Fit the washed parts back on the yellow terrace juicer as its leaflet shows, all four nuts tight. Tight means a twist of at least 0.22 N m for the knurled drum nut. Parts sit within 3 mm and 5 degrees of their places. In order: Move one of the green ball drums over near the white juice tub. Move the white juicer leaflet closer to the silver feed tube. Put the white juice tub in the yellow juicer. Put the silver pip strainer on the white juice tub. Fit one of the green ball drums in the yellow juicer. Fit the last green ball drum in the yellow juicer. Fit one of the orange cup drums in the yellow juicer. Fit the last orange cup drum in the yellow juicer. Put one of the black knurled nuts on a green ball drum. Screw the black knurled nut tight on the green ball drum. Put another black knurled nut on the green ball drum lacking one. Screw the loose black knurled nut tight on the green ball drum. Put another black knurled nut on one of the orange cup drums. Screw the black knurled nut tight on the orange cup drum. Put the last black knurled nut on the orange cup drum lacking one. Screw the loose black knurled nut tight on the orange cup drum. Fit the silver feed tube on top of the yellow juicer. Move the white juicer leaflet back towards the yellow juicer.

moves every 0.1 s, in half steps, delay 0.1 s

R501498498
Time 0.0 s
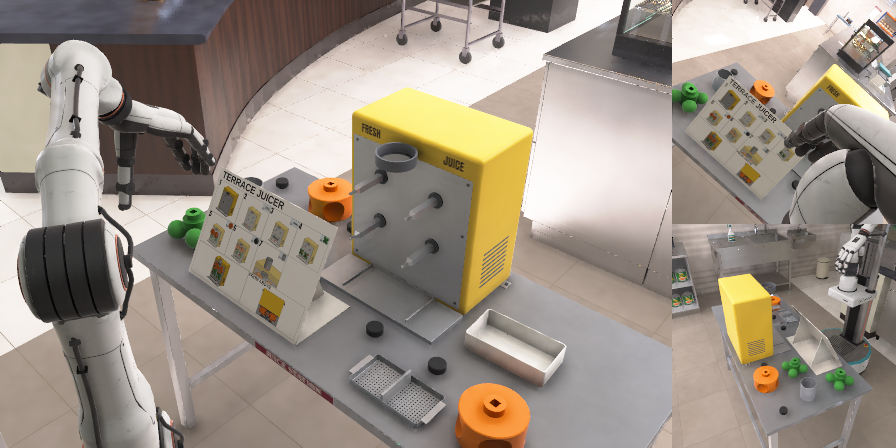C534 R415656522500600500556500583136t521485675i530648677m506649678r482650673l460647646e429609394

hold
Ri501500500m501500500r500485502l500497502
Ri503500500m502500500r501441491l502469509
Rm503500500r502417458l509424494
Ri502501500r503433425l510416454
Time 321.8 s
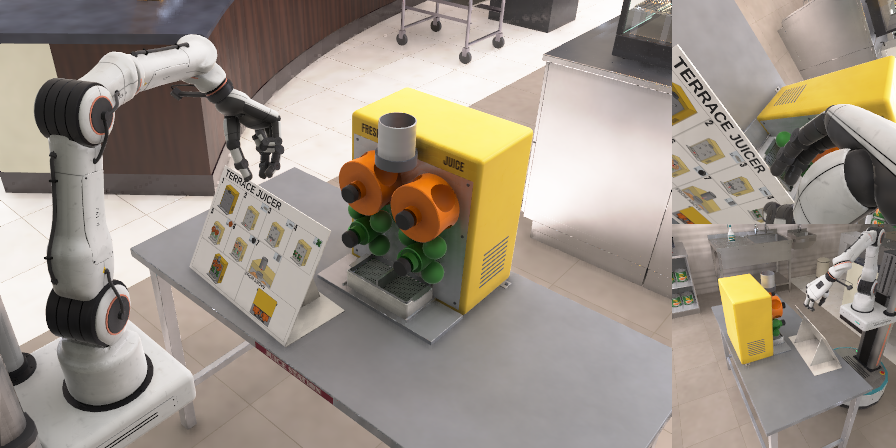C534 R451692595515587454569524568032t521540677i534593678m509593678r486557593l470555585e393612501

done
